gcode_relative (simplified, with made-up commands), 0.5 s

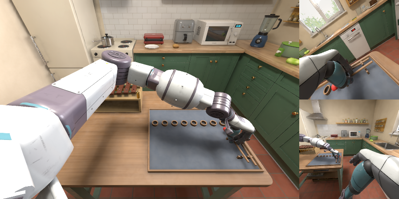R 401 -551 1152, -7 55 -83, 92 36 15, 119, tips 21 -13 152, 30 130 154, 6 130 155. L 744 -39 850, 8 -9 -99, -65 75 -12, 3, tips 21 -46 153, 33 -69 154, 9 -69 154. Base. Head 40 38. Camera 213 56 1369, 60 51 -61, 65 -76 0

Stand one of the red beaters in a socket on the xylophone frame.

T2 G91 G1 X-2.9 Y87.2 Z50.2 A9.8 B-7.2 C2.2 S0.0
T2 M100 (index) 0.5 1.1 0.2
